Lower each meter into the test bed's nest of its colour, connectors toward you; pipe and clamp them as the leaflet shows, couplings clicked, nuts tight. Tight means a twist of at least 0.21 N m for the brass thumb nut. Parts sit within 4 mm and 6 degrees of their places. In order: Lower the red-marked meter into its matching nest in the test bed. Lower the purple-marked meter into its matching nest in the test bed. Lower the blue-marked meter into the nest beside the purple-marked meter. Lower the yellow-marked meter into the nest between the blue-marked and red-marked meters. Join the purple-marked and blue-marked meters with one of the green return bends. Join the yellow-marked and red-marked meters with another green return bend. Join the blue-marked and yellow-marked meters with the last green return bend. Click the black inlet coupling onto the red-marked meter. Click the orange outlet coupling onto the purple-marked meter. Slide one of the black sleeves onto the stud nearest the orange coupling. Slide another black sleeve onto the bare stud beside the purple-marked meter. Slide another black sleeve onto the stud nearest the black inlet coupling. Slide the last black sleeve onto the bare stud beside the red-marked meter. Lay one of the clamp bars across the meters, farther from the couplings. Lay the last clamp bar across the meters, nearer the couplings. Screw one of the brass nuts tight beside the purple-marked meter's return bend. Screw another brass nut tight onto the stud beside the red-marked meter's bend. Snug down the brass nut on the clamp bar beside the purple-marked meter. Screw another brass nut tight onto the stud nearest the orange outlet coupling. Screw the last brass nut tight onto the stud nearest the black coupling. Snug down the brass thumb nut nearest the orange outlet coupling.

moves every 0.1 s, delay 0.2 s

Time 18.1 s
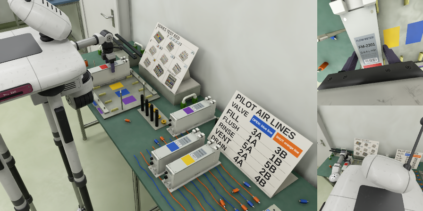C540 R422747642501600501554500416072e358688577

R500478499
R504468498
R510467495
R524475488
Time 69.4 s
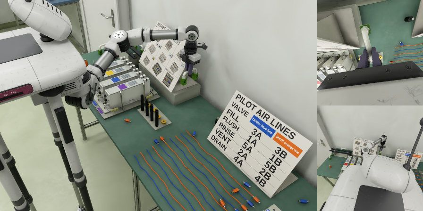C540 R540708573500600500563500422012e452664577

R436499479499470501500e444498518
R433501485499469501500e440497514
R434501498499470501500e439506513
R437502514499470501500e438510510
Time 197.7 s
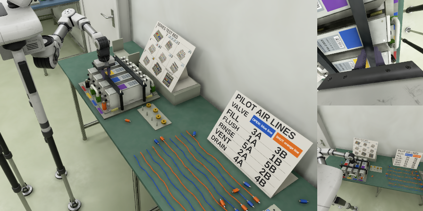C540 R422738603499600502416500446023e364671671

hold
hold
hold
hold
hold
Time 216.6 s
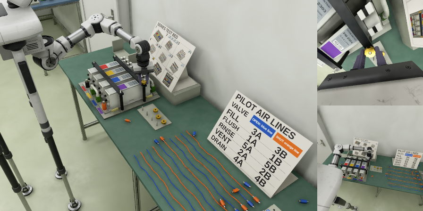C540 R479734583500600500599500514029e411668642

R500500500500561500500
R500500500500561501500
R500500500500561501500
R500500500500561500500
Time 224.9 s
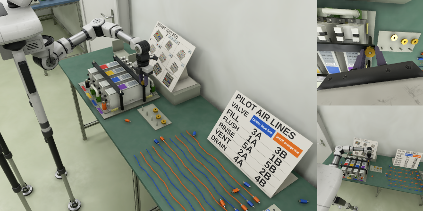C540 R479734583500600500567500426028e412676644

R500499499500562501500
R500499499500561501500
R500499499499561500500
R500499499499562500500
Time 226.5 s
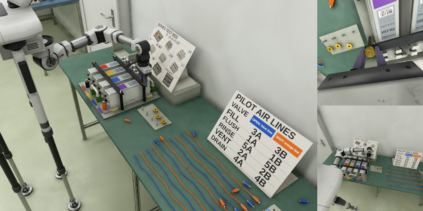C540 R479735583500600500461500592028e413686645

R499499499500556500500
R499499499500535501500
hold
R500499499500502500500
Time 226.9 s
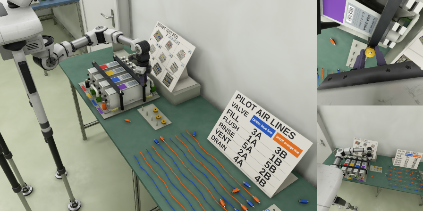C540 R479735583500600500543500590028e413687645

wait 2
R500499499500500500510
R499499499500500500509
Re500503500
hold
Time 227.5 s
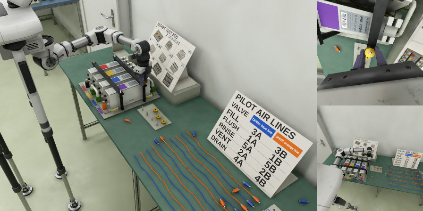C540 R479735583500600500554500584028e414687645

hold
hold
R501500500500494500500
R501500500500473500500
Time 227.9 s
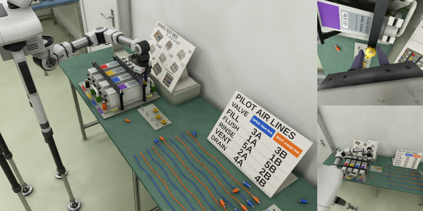C540 R479734583500600500554500584037e414688645

R500500500500452500500
R500500500500441500500
R500500501500439500500
R500500501500439500500e499497501
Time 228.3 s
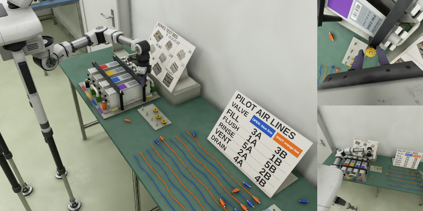C540 R479734583500600500511500599037e414687644

R500500500500439500500
R500500500500439500500
R500500500500439500500
R500500500500439500500
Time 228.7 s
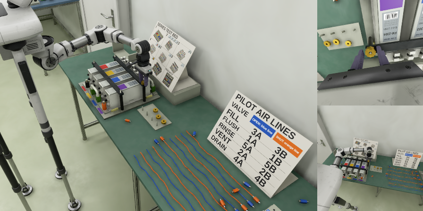C540 R479734583499600500431500573037e413686645

R500500500500439500500e500498500
R500500500501438500500
R500500500500438500500
R500500500500439499500
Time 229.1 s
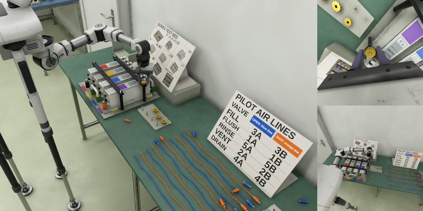C540 R479734583499600500400499495037e413684645

R500500500500439499500
R500500500500439500500
R500500500500439500500
R500500500500439500500
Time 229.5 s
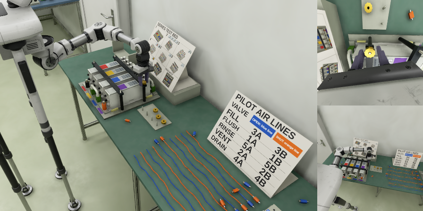C540 R479734583500600500440500420037e413681645

R500500500500439500500
R500499500500439500500
R500500500500439500500e499494499
R500500500500439500500
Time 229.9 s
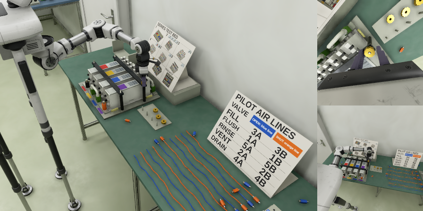C540 R479734583500600500522500402037e412678644

R500500500500439500500
R500499501500438500500
R499500500500438500500
R500500500500439500500
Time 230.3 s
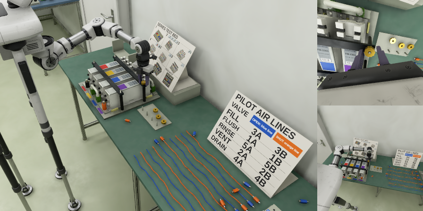C540 R479734583500600500589500454037e412674644

R500500500500445501500
R500500500500465500500
R500500500
hold
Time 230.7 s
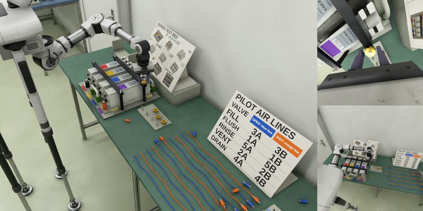C540 R479734583500600500595501533037e411669643

hold
R500500500500500500463
hold
hold
hold
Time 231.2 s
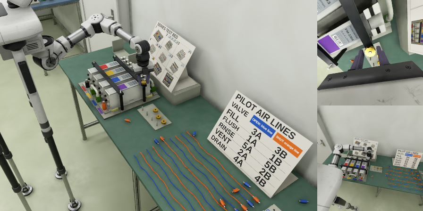C540 R479734583500600500593500537037e411669643

hold
hold
R500500500500506501500
R500500500500527501500
R500500500500548500500e502512503
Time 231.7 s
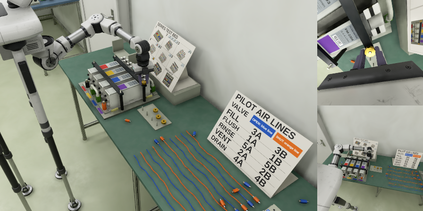C540 R479734583500600500593500537029e411669643

R500500500500559500500
R500500500500561500500
R500500500500561500500
R500500500500561501500
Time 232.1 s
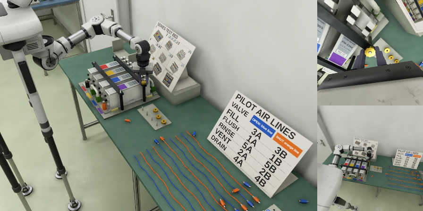C540 R479734583500600500598500482029e411672643

R500500500500561501500
R501500500500561500500
R501500499500561500500
R501500499500562500500e502512501
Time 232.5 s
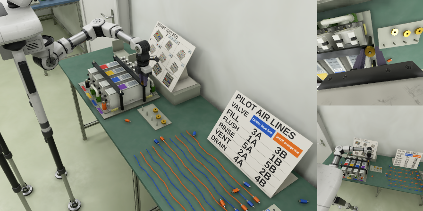C540 R479734583500600500550500413029e412676644

R501500499499562500500
R501500499499561500500
R501500499499561500500
R501500498499561500500
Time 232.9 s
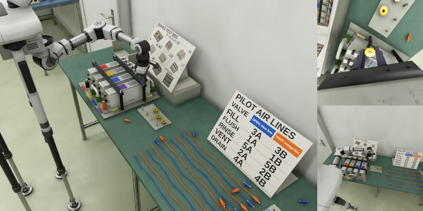C540 R479734583500600500465500406029e413680645

R501500498499562500500
R500500498499562500500
R500500498499561500500
R500499498500561501500
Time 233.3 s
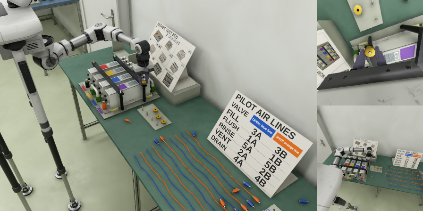C540 R479734584500600500406500466029e413683645

R500499498500562501500
R500499498499562501500
R500499498499561500500
R499499498500561500500e502508499
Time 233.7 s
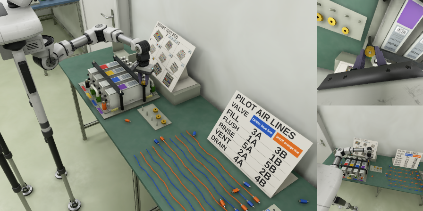C540 R479734583500600500413500550029e413685645

R499499498500562500500
R499499498500562501500
R499499498500561501500
R499499499500556500500
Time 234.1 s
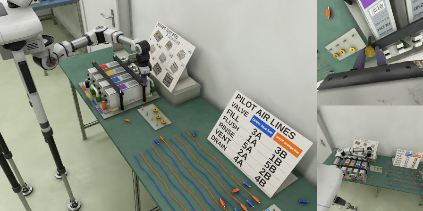C540 R479734583500600500482500598029e414687645

R499499499499535500500
hold
R499499499500502501500
hold
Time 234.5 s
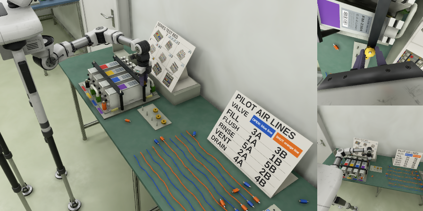C540 R479734583500600500552500586029e414688645

hold
R499499499500500500510
R499499499500500500508
hold
hold
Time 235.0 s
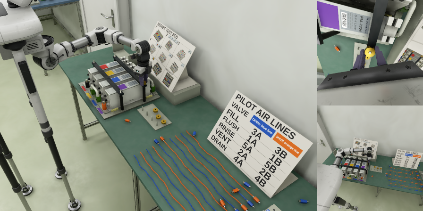C540 R479734583500600500554500584029e414688645

hold
hold
R500500500500495500500
R500500500500476500500
